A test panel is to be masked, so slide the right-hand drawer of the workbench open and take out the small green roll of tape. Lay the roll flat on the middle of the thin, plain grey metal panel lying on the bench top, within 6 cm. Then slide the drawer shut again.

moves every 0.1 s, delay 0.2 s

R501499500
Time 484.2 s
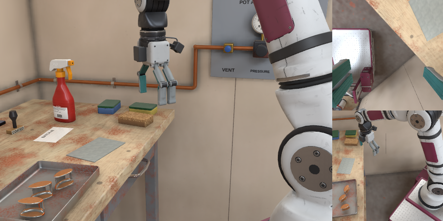C518 R492564472497600501451498587120e534468401

hold
R502500500499502501500
R504502501498504502500
R505504503496505503495
R507506504495507504500
R509509505494510505497
R510511505493512506500
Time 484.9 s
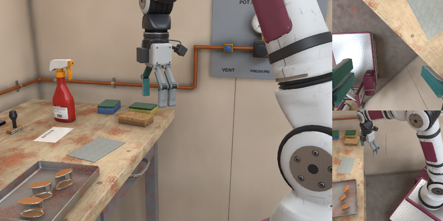C518 R494566473493600496458501591115e534469404

R510512506492513507500
R511513506491513508497
R511514507491514508494
R510514507491514507500
R509514506491513507497
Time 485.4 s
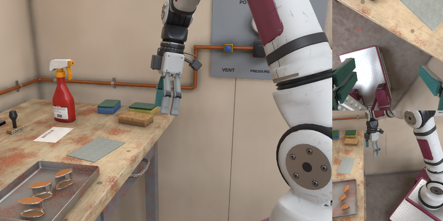C518 R499573477479596485480511597106e535472413

R508514507491513507500
R508513506491514507497
R508514506491514508500
R507514506492513508497
R506514506492514507500
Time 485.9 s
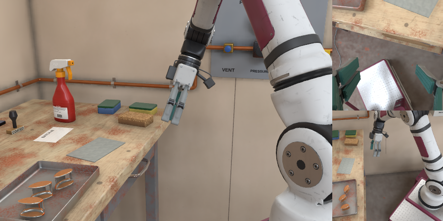C518 R503581481461589476503527596099e537477424

R506514506491514507497
R506514507491514507500
R505514507492514507497
R505514506492513507500
R505514507491513508497
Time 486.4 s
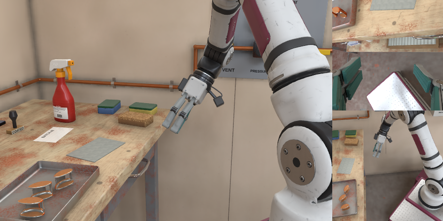C518 R506590485444579475523543587090e540484434

R503514507491514508500
R503515506491514507497
R502515505492514507500
R502514506492514507496
R501514506492514507500
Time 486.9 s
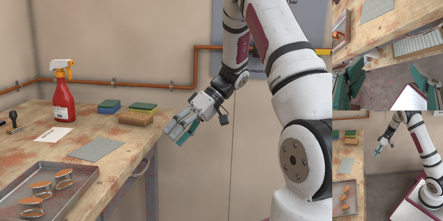C518 R508599489428566479536561571084e545492445

R500514506492513507496
R500515506491513507500
R500515507491514508496
R499515508492514507500
R499515509492514507497
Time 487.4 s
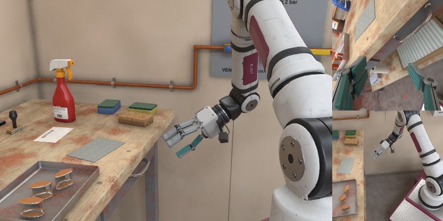C518 R508608493416553489542576549071e550501453

R498516510491514507500
R498516511491514507496
R497515511492513507500
R497515511492514507496
R496515512492514507500
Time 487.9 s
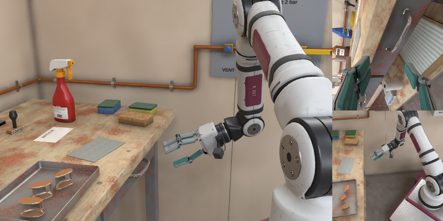C518 R507617499409541504541588525064e555512461

R496516511491514507497
R496516511492514507500
R496515511492513507500
R496512509493510505500
R498510507495508504497
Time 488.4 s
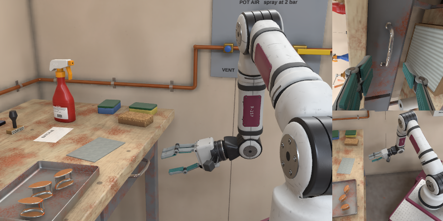C518 R505626505407531521532595501057e558524466

R498507505497506503500
R499503503498504502500
R499500502499503501500
R500499500
hold
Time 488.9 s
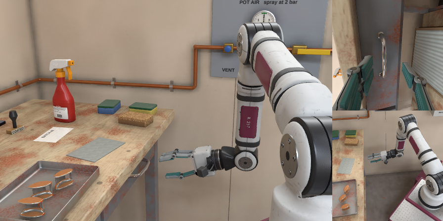C518 R504630508408528529527596492054e559528468

hold
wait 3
R501497499
hold
hold
R500498500500500500497
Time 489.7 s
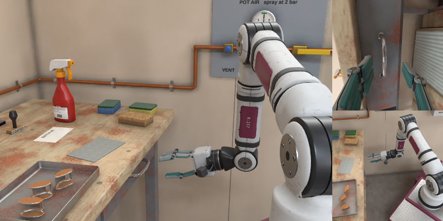C518 R504630508409528529527596492054e559528468

R497498499
R492499499500500500492
R485500499
R479500499500500500497
R477501500
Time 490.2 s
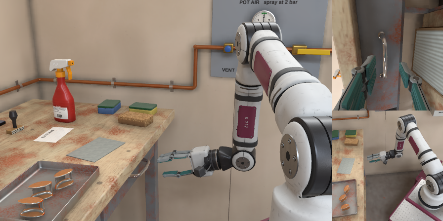C518 R500630508409528529527596491044e557528468

R478502502
R478503504
R479504505
R485503505
R491501504
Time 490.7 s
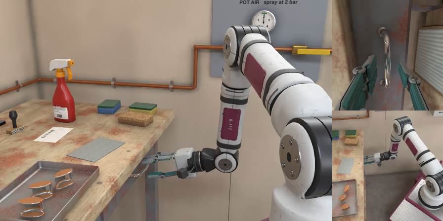C518 R488633509409528529527596492041e550531468

R496500502
hold
R501498499
R501498499500500500460
hold
